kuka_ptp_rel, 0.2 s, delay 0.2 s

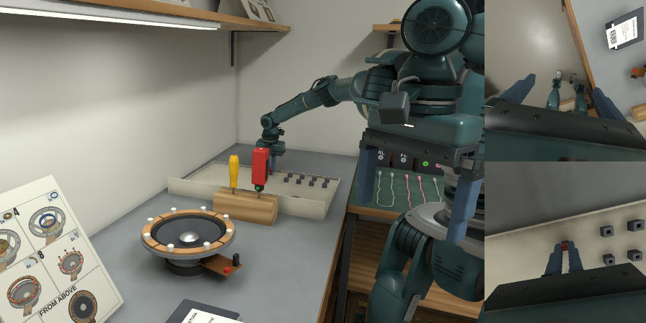R joints 105 116 -142 42 107 -57 71, -59 -795 32, -12 -9 -99, -58 81 0, 13. L joints 101 32 -84 96 -79 101 -115, 457 120 335, 0 0 -100, 0 -100 0, 110. Torso joints 471. Base. Camera 852 353 524, -53 -79 -30, -83 55 2

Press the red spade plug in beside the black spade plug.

R: PTP_REL {A1 -2.85, A2 0.38, A3 2.49, A4 1.90, A5 -0.08, A6 -0.11, A7 0.89}
R: GRIP(0.0)
L: PTP_REL {A1 -0.01, A2 0.06, A3 0.01, A4 0.04, A5 0.00, A6 -0.01, A7 -0.02}
